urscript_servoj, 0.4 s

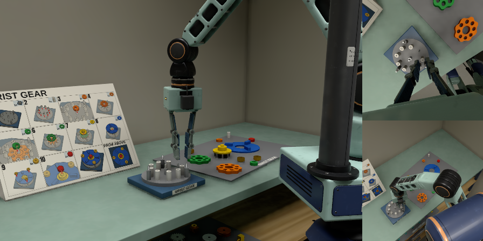R joints -47 27 7 110 -5 43 47, 307 365 98, 0 1 -100, 17 -98 -1, 20. Torso joints 381. Base. Camera -691 492 386, 97 -12 -19, -12 -99 0
servoj([-0.8151, 0.4745, 0.1274, 1.9216, -0.0797, 0.7455, 0.8118])
rq_move(219)
set_torso([0.381])
set_base([0.000, 0.000, 0.0000])

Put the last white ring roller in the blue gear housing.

servoj([-0.8172, 0.4680, 0.1287, 1.9167, -0.0787, 0.7592, 0.8136])
